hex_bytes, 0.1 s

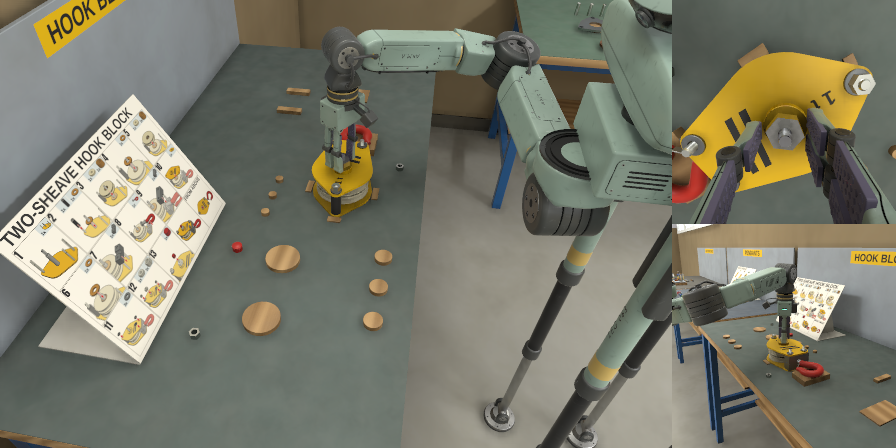R 12 665 928, 0 100 0, -68 0 -74, 42. Base. Camera 1603, 0 68 73, 100 0 0

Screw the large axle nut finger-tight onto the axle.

8008008008017FE6CECB2800800800
